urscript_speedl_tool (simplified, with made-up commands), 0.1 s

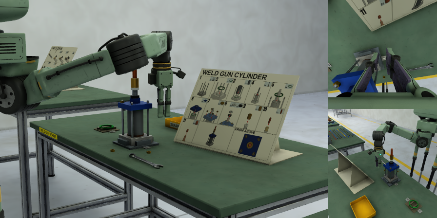R -6 281 1622, 1 100 4, 34 4 -94, 19. Base. Camera 408, 0 17 99, 100 0 0

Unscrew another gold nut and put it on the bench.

speedl(in_tool([0.037, -0.165, -0.133, -0.20, -0.16, -1.27]), a=5)
rq_move(215)
set_base([0.000, 0.000, 0.00])
